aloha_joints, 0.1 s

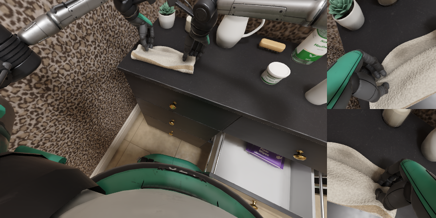R joints 102 17 -101 83 76 -69 88, 554 42 880, -26 24 -93, 92 -22 -32, 5, tips 16 41 121, 21 59 124, 4 62 124, -13 61 122, -27 63 109. L joints 80 47 -70 81 77 -73 24, 592 215 878, -33 -10 -94, -93 19 31, 15, tips 16 -35 123, 21 -63 125, 4 -67 125, -13 -64 122, -28 -66 110. Torso joints 221. Base. Head 14 55. Camera 132 17 1250, 42 14 -89, 24 -97 -4
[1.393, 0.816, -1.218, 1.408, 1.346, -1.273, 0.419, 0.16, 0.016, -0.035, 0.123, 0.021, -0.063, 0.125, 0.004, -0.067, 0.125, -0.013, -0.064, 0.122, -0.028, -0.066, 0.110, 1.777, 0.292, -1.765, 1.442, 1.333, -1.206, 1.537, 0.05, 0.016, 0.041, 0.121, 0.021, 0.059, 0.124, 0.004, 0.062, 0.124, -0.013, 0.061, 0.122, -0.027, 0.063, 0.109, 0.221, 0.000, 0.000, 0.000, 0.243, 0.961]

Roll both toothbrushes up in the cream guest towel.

[1.380, 0.853, -1.208, 1.464, 1.334, -1.241, 0.436, 0.15, 0.015, -0.033, 0.124, 0.021, -0.061, 0.125, 0.004, -0.063, 0.125, -0.013, -0.060, 0.122, -0.028, -0.062, 0.110, 1.792, 0.300, -1.776, 1.487, 1.291, -1.206, 1.584, 0.00, 0.017, 0.049, 0.118, 0.020, 0.053, 0.122, 0.004, 0.058, 0.124, -0.013, 0.059, 0.122, -0.028, 0.061, 0.109, 0.221, 0.000, 0.000, 0.000, 0.242, 0.959]
